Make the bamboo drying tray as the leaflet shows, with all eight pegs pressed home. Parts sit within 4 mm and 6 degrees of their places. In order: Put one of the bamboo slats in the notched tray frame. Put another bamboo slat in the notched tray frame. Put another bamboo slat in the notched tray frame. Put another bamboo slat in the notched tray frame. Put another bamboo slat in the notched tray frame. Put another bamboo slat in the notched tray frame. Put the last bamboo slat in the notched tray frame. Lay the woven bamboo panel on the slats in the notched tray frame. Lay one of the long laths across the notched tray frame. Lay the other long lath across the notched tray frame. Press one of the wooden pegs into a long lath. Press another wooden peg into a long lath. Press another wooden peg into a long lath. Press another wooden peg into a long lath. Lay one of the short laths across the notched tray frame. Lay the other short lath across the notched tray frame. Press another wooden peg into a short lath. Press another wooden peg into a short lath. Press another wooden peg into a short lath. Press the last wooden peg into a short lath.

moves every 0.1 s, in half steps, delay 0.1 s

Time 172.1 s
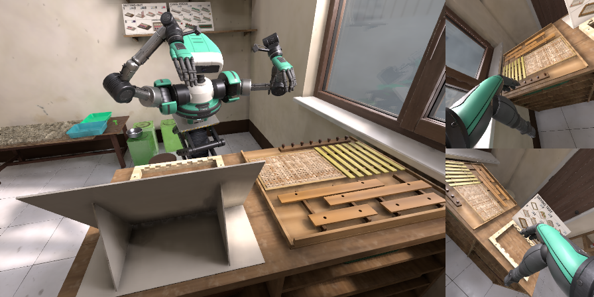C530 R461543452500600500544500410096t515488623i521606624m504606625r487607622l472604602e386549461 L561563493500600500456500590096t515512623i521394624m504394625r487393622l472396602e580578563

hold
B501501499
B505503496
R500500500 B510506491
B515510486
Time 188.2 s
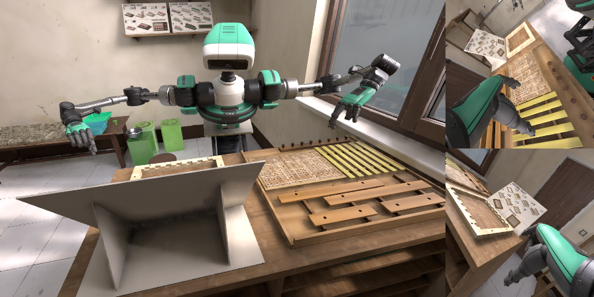C530 R367597414533588464559452436072t515488623i515605624m506544574r490540566l479539560e374572517 L608584425500600500594500534094t515509624i523401626m506397625r490460566l479461560e629566506

L572554491500510500500t500487500i500510500m500512500
L584562491499512498500t500488500i500511500m500512500
L588562489499514498500t500487500i500511500m500512500
L586562490500512500500t500487500i500511500m500512500
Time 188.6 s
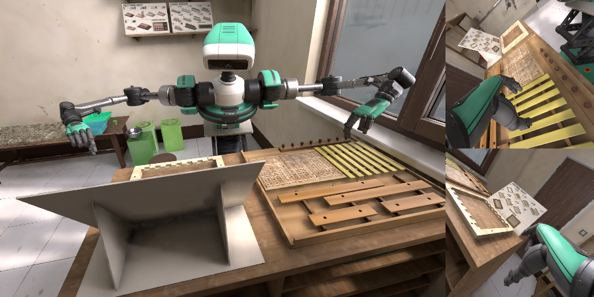C530 R367597414533588464559452436072t515488623i515605624m506544574r490540566l479539560e374572517 L624595423500600500596501526062t515492624i523416626m506414625r490460566l479461560e629567504

L578562491500512500500t500489500i500512500m500512500
L562558493499510498500t500490500i500512500m500512500
L543552494t500491500i500506500m500507500
L523542498501502497500t500496500i500504500m500505500
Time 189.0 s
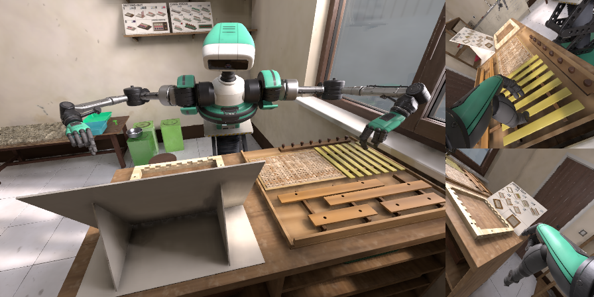C530 R367597414533588464559452436072t515488623i515605624m506544574r490540566l479539560e374572517 L638608421499600500598501519034t515479624i523431626m506429625r490460566l479461560e628570496

L509530501t500497500m500503500
L500516500i500503499
Lt501489497i500506498m500505498r500499498l500500498
Lt500498500i500501500m500501500r500499500l501500500
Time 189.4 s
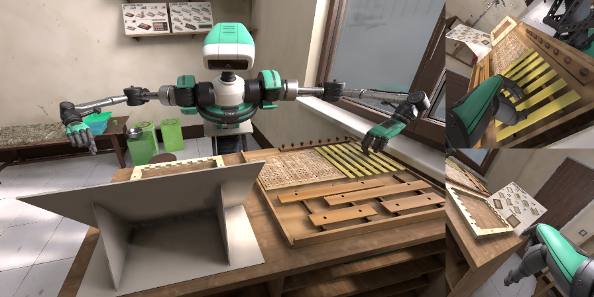C530 R367597414533588464559452436072t515488623i515605624m506544574r490540566l479539560e374572517 L640613421500600500598500518026t515475624i523434625m506433625r490460566l479461560e627571494

Lt500493499i500502500m500504499r500500499l500500499
Lt499504501i500497501m501498501r500500501l500500501
hold
Lm500498501r500500501
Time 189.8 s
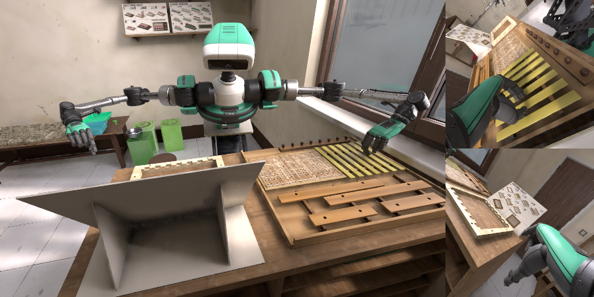C530 R367597414533588464559452436072t515488623i515605624m506544574r490540566l479539560e374572517 L640613421500600500598500518020t515470624i523435625m506435625r490460565l478461559e627571494

hold
hold
hold
hold
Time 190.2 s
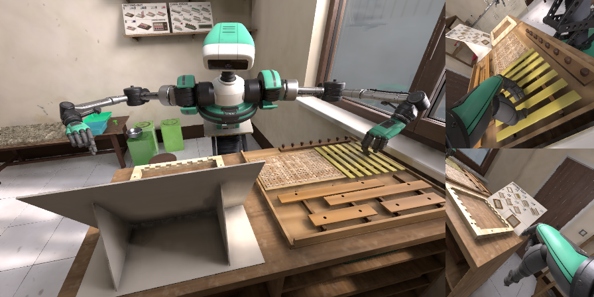C530 R367597414533588464559452436072t515488623i515605624m506544574r490540566l479539560e374572517 L640613421500600500598500518024t515473624i523434625m506434626r490460566l478461560e627571494

hold
hold
L501504502500502500500
L503510501
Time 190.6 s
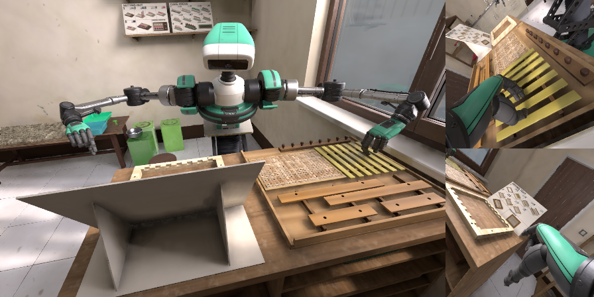C530 R367597414533588464559452436072t515488623i515605624m506544574r490540566l479539560e374572517 L640613421500600500598500518024t515473624i523434625m506434626r490460566l478461560e627571494

L503510501
L503508501
L507504502
L514502503
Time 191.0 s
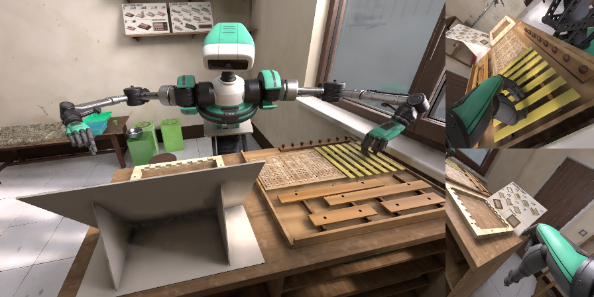C530 R367597414533588464559452436072t515488623i515605624m506544574r490540566l479539560e374572517 L641615421500600500598500518024t515473624i523434625m506434626r490460566l478461560e627572494

L517500504
L517500504
L507502502
L497506499
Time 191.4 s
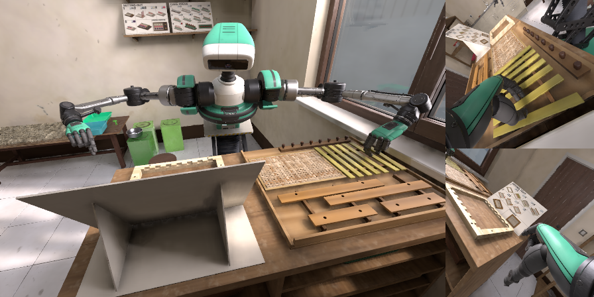C530 R367597414533588464559452436072t515488623i515605624m506544574r490540566l479539560e374572517 L644616422500600500598500518024t515473624i523434625m506434626r490460566l478461560e627572493

L493508498
L496506500
L498504501
L501504502
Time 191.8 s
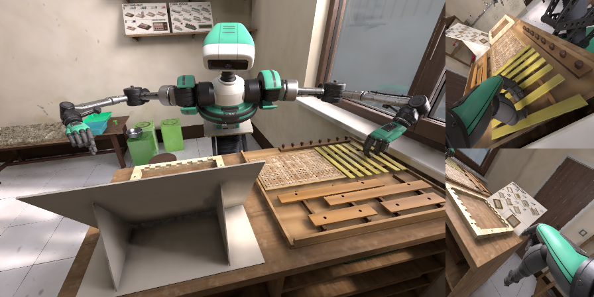C530 R367597414533588464559452436072t515488623i515605624m506544574r490540566l479539560e374572517 L643617422500600500598500518024t515473624i523434625m506434626r490460566l478461560e627572493

hold
hold
L500500500
hold
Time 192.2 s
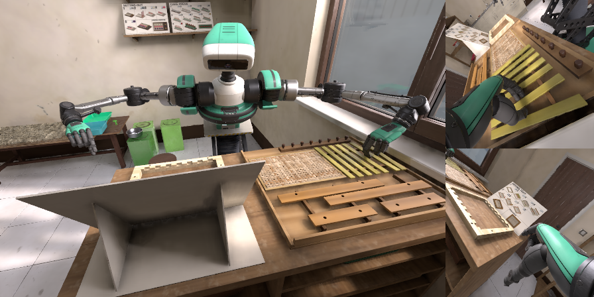C530 R367597414533588464559452436072t515488623i515605624m506544574r490540566l479539560e374572517 L643617422500600500598500518024t515473624i523434625m506434626r490460566l478461560e627572493

Lt500499500i500501500m500501499
Lt500496500i500505500m500505500
hold
Lt500498500i500501500m500501500
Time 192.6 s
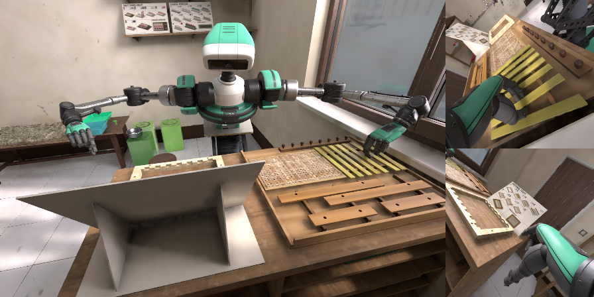C530 R367597414533588464559452436072t515488623i515605624m506544574r490540566l479539560e374572517 L643618422500600500598500518019t515471624i524436626m506436625r490460566l478461560e627572493

Lt501490497i499505498m500504498r500500499l501500499
Lt502479493i499510496m500508495r500500497l501500497
Lt503475491i498513496m500511495
Li498512496r500500497l501500497
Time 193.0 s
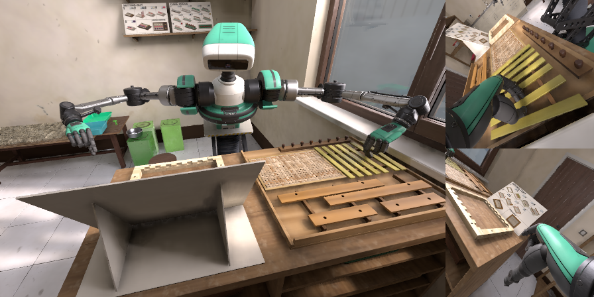C530 R367597414533588464559452436072t515488623i515605624m506544574r490540566l479539560e374572517 L643618422500600500598500518015t515468623i524438625m506438624r490460564l479461558e627572493

Li498512496m499511496r500500497l501500498
L500486500t503478492m499510496l500500498
L498466501t503480493i499511496r500500497l500500498
L477454496t502482494i499510497m499508497l500500498
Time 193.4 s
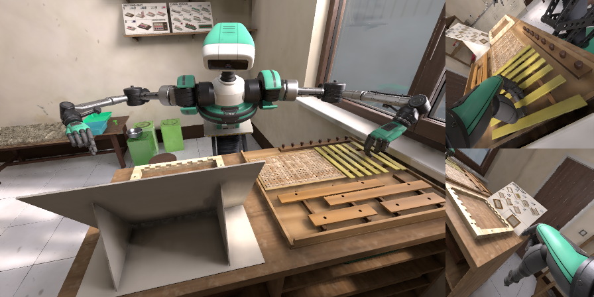C530 R367597414533588464559452436072t515488623i515605624m506544574r490540566l479539560e374572517 L643616422500600500598500518015t515468624i523438625m506438625r490460561l479461555e627572493

L446454493499500498500t502484495i499508497m499507497r500499497l500499498
L417468492500500496500t502485495l500499498
L399484490500500496500t502486496i499507498m500506498l500499498
L392496487500500496500t502487496r500499499
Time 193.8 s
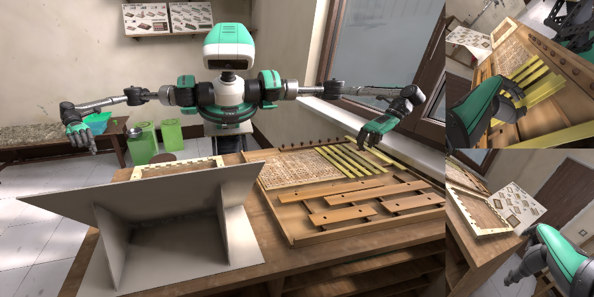C530 R367597414533588464559452436072t515488623i515605624m506544574r490540566l479539560e374572517 L630608420503600500598497517015t515468624i524438625m506438625r490459558l479460552e628570497

L391498485500500496500t502486496l500499499
L390498483500500496500r499499499
L390500483500500496500t501487496r499499499
L388502484500500496500e500498483
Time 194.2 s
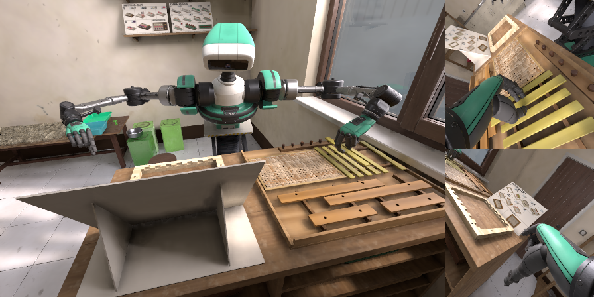C530 R367597414533588464559452436072t515488623i515605624m506544574r490540566l479539560e374572517 L608607417507600501598493517015t515468624i524438625m506438625r490458557l478459551e628570499

L391502485500500496500t501488497r500499499
L391498485499500496500
L389500485500500496500t502489497i498507498m500506498
L390500483500500496500i499506499m500505498
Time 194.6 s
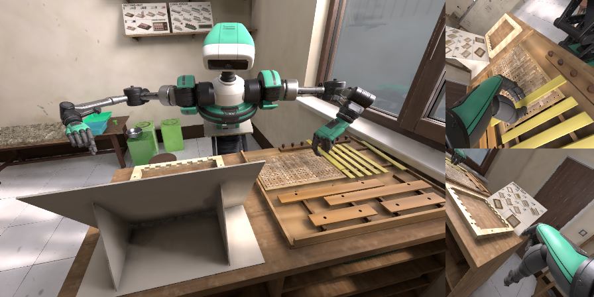C530 R367597414533588464559452436072t515488623i515605624m506544574r490540566l479539560e374572517 L585608413511599501598489517016t515469624i524438625m506438625r490457556l478458551e627570493

L390500483500500496500t502489497m500504498
L390500483500500494500t501490497i499505498
L389498485t501492497m500503498e474498433
L389498485499500496500t501492498m500503499
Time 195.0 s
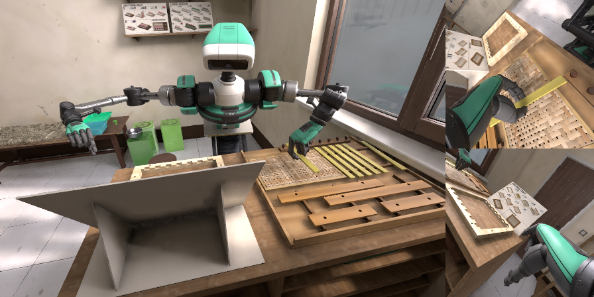C530 R367597414532588464559452436072t515488623i515605624m506544574r490540566l479539560e374572517 L561608410516599502597484517016t515469624i524438625m506438625r490457556l478458551e623572480

L392498487500500494500t501491498m500504499
L392500487500500494500t501484495i499508498m499506498
L392500487499500496500t502482494i499509498m499508497
L392498487499502496500e437490428
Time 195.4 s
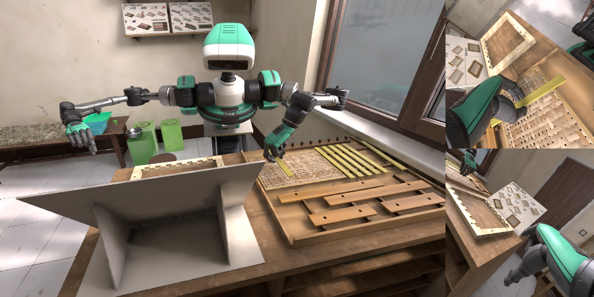C530 R367597414532588464559452436072t515488623i515605624m506544574r490540566l479539560e374572517 L538608407520598502596480517015t515468624i523438625m506438625r490457556l478458551e615572464

L394498486500500496500t502484495e430486431
L394498486500500494500t501486496m500507497e423486434
L392500487500500494500t501487496i499508497e418490438
L391500485t501488497i499507498m500506498e411490442
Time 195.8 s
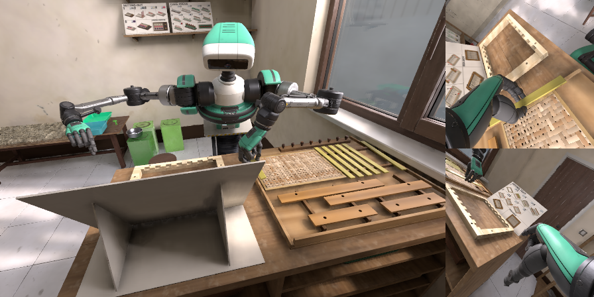C530 R367597414532588464559452436072t515488623i515605624m506544574r490540566l479539560e374572517 L516608404524597503596476516015t515468624i524438626m506438625r490457556l478458551e600570449

L390500483499500496500t501489497i499506498m500505498e406488451
L395500485498500494500e402486459
L399500488498500494500t501490497i499505498e403488467
L417510490499500496500m500504498e418496476
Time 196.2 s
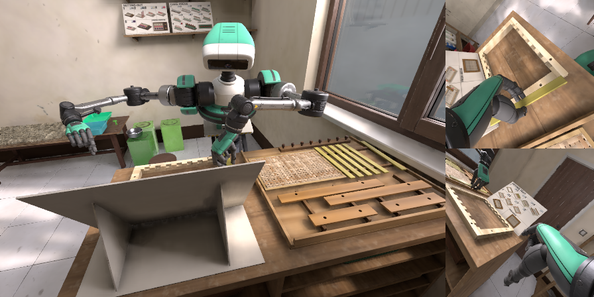C530 R367597414532588464559452436072t515488623i515605624m506544574r490540566l479539560e374572517 L493608400528596503595472517016t514469624i524438625m507438625r490457556l478458551e580567438

L436520491499500498500e437502486
L464524495t502489497m499505499
L487524499t502487496i499507498m499506498
L500518500t502486496i499508498m499507498
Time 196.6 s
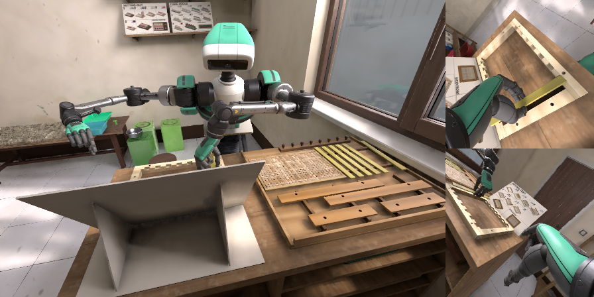C530 R367597414533588464559452436072t515488623i515605624m506544574r490540566l479539560e374572517 L481612399530595503594470517016t515469624i524438625m506438625r490457556l478458551e566567434

hold
Lt502487496i499507498m500506498
Lt501488497m500505498
Lt501489497i499506498
